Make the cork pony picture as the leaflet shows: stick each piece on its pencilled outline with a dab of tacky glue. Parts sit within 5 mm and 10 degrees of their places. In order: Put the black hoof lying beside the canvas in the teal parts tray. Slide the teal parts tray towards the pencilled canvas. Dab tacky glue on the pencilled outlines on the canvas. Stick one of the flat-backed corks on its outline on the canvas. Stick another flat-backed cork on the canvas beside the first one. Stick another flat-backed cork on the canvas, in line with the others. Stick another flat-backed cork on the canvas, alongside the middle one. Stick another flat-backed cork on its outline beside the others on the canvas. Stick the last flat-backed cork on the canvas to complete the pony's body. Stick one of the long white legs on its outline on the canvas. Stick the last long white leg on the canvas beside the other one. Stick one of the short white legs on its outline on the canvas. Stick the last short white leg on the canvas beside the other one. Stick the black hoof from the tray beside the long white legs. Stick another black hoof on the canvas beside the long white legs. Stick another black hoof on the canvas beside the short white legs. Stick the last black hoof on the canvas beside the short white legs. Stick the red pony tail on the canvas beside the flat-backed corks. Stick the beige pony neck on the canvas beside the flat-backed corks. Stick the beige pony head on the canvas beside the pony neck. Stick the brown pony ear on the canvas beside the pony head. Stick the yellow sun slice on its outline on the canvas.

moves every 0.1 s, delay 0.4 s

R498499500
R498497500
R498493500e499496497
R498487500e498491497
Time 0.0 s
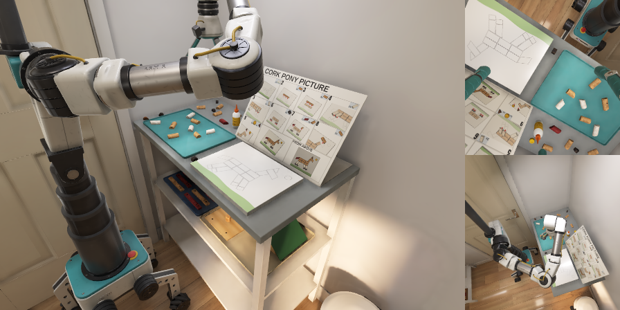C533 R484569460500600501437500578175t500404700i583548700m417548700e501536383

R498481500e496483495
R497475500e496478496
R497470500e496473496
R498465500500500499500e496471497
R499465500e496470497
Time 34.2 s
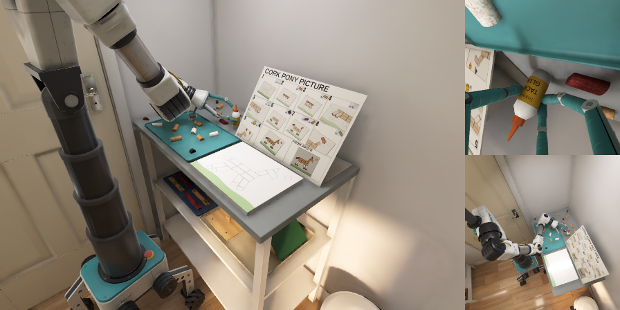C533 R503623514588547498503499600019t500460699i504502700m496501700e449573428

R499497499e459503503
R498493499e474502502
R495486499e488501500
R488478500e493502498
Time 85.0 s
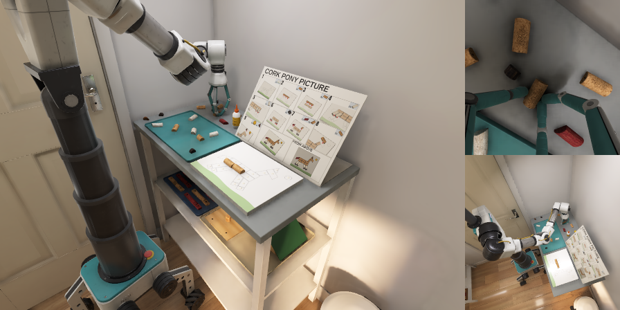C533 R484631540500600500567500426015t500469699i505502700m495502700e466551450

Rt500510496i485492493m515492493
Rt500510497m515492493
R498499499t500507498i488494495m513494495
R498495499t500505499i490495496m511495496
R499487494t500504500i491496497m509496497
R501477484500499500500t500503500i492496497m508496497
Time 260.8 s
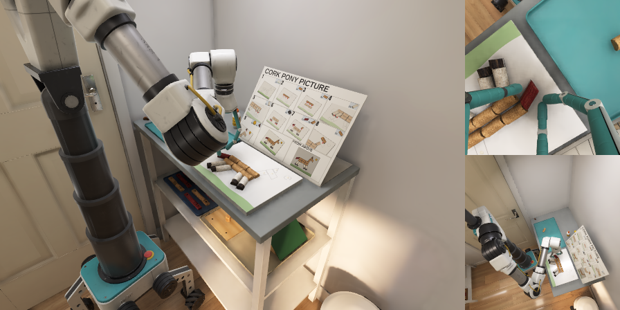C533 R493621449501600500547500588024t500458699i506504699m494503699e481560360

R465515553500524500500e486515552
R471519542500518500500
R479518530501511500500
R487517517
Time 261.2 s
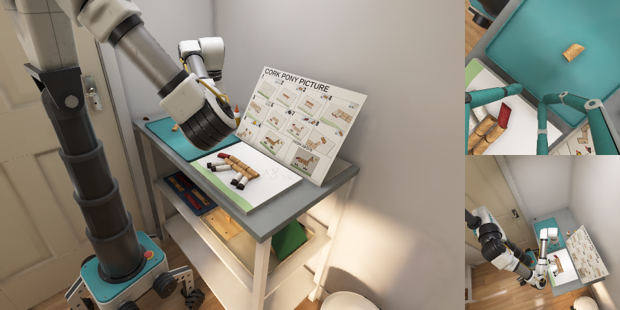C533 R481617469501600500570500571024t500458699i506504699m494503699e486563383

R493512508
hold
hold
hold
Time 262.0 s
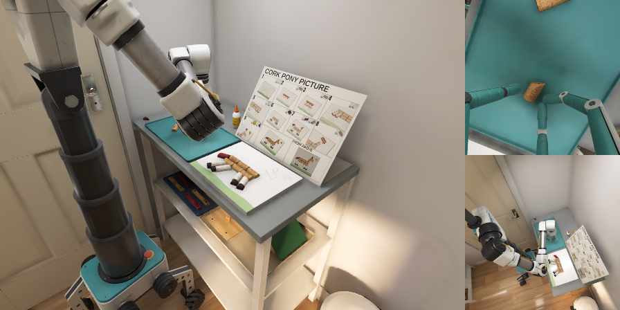C533 R471626484500600500583500556024t500458699i506504699m494503699e479568394

R499513500t500505500i497498500
R499507500t500505500
Rt500505500
Rt500505500
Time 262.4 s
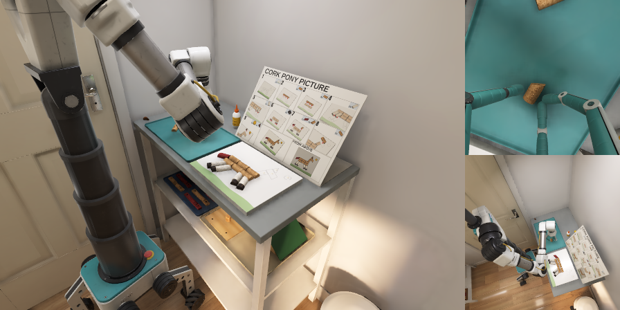C533 R471629483500600500584500554020t500462699i505502700m495502700e478568394

Rt500505500
Rt500501500i497500499
Rt500504499i492497497m508497497
Rt500508498i487494495m513494495
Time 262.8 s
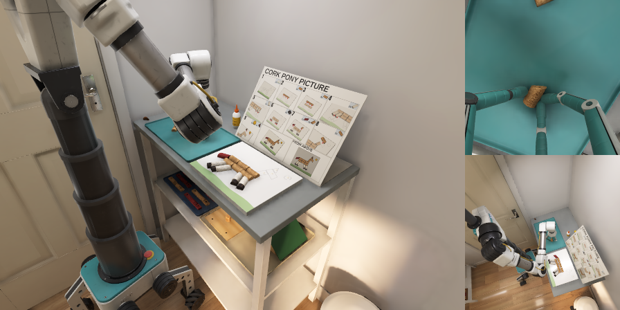C533 R471630484500600500584500554015t500468699i505501700m494501700e478569394

Rt500511497i484492493m516493493
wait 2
R499497498t500507499i487494495m513495495
R500490496t500505499i489495496m511496496
R507481488499499500500t500504500i491496497m510496497
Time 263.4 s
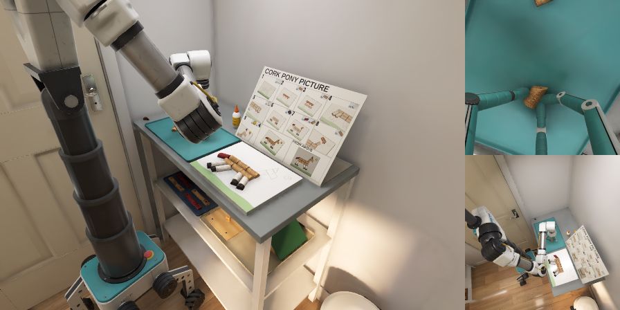C533 R471630484500600500584500554012t500471699i503501699m495501699e478569394

R517472478500496499500i492496497m509497497
R531470463500486499500t500503499m508497497
R542472451500475500500t500503499i493497497
R551476441499464500500
R555480437499457501500t500503500m507498498
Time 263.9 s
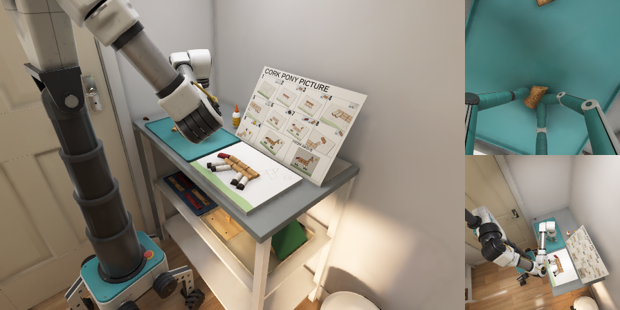C533 R472628483500600500584500554012t500471699i504501700m495501700e479568393

R556484434499453500500
R556488434500451500500t500502500
R556495433500451500500
R555500434500452501500
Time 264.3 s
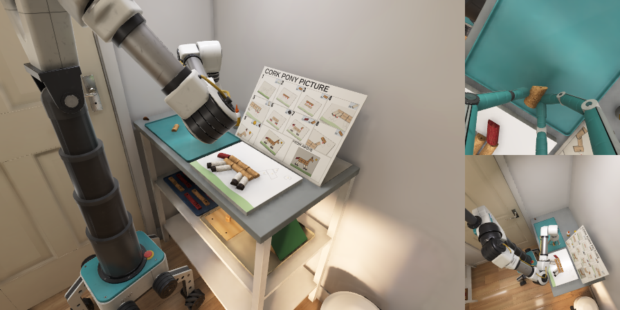C533 R486619467501600500566499575013t500471699i504501700m495501700e491556374

R553504438500457501500t500503499
R548505445500464500500
R540507454500474500500i493497498
R532508463500484500500
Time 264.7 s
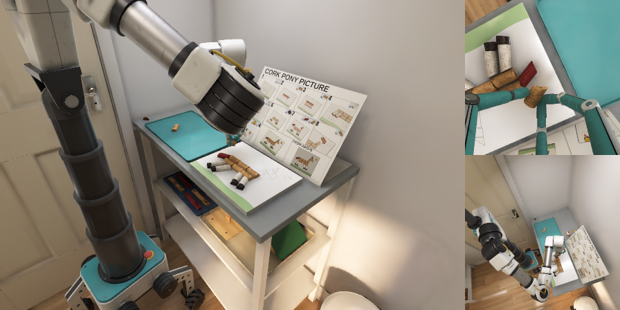C533 R505616446501600500519499598013t500470699i504501700m495501700e499537353

R521509475500492499500
R511510485
R504508493
hold
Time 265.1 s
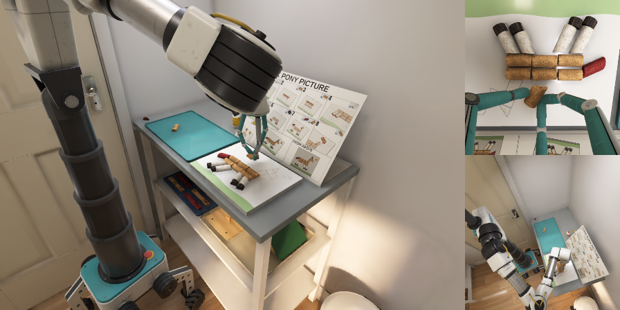C533 R519618430500600501484499599013t500471699i504501700m495501700e500526343

hold
hold
hold
hold
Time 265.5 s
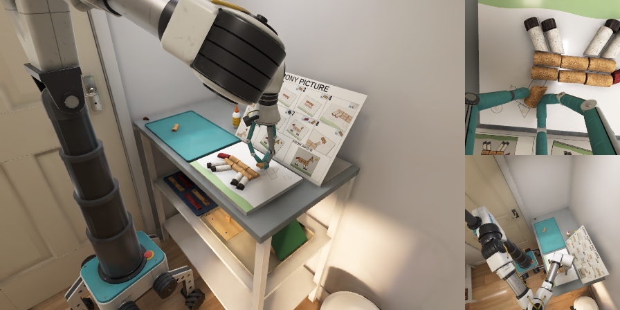C533 R525622424500600501477499597013t500471699i504501700m495501700e500522340

hold
R498504501500499500500t500506499i489495495m512495495
R498510501t500509498i486493494m515493494
R496512499i485493493
R495510498t500509498
R494506498
R495504499500500500500
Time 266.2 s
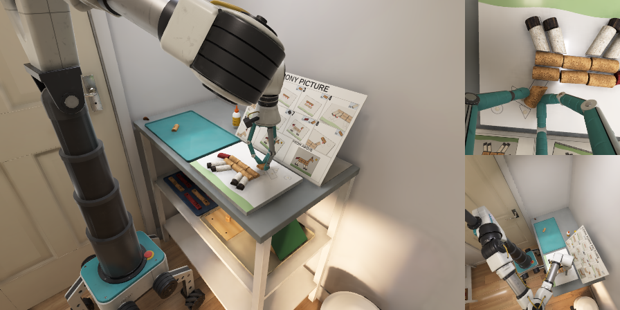C533 R525622423500600501477499597013t500471699i504501700m495501700e500522340

R497503500
R498502500
R499501500
hold
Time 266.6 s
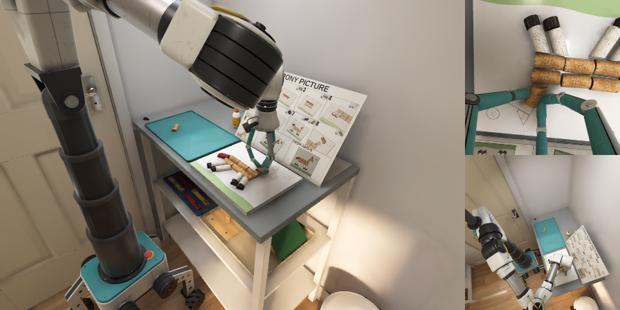C533 R524626423500600501476499597011t500472699i504501700m495501700e499524340

hold
Rt500494501i502502500m499502500
hold
Rt500493501
Rt500495500
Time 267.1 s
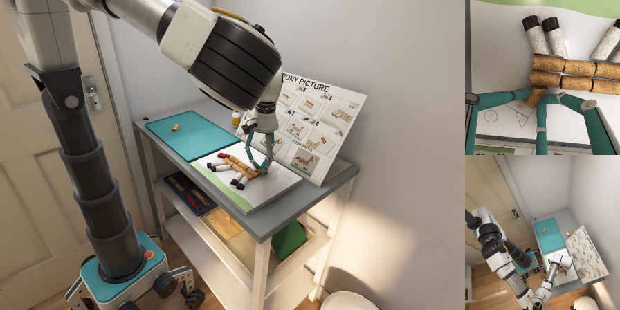C533 R524627423500600501476499597011t500472699i504501700m496501700e499524341

Rt500495500
Rt500495500m500501500
Rt500495500m500502500
Rt500497500
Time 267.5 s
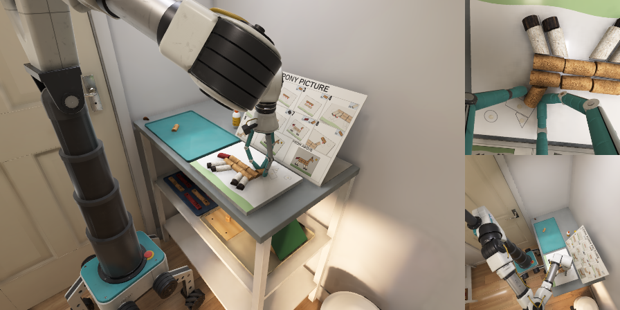C533 R524627423500600501476499597018t500465700i506502700m495502700e499524341

Ri500501500m500501500
Ri500502499
hold
Ri499501500
